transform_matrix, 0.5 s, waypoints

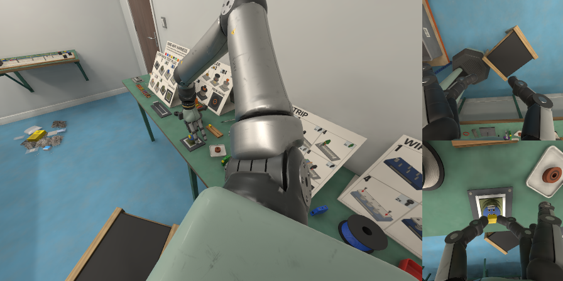R 457 -568 75, -2 1 -100, -90 43 3, 13, tips 0 -16 144, 23 86 142, 0 14 146, -23 79 145. L 454 149 214, 0 0 -100, 82 -57 0, 57, tips 0 38 145, 23 -102 130, 0 -36 146, -23 -99 133. Base. Head -63 43. Camera 92 -75 588, 33 -65 -69, -89 -46 0
right matrix: -0.429 -0.903 -0.022 0.457 -0.904 0.428 0.014 -0.568 -0.003 0.026 -1.000 0.075; gripper: 0.013; thumb: 0.000 -0.016 0.144; index: 0.023 0.086 0.142; middle: 0.000 0.014 0.146; ring: -0.023 0.079 0.145
left matrix: 0.570 0.821 0.000 0.454 0.821 -0.570 0.003 0.149 0.002 -0.002 -1.000 0.214; gripper: 0.057; thumb: 0.000 0.038 0.145; index: 0.023 -0.102 0.130; middle: 0.000 -0.036 0.146; ring: -0.023 -0.099 0.133
base: 0.000 0.000 0.000
head: -1.094 0.756

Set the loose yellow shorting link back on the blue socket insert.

right matrix: -0.444 -0.896 -0.011 0.460 -0.896 0.444 0.011 -0.564 -0.005 0.015 -1.000 0.069; gripper: 0.000; thumb: 0.000 -0.007 0.140; index: 0.023 0.087 0.141; middle: 0.000 -0.001 0.140
left matrix: 0.570 0.821 -0.001 0.454 0.821 -0.570 0.003 0.149 0.002 -0.002 -1.000 0.214; thumb: 0.000 0.039 0.144; ring: -0.023 -0.103 0.129
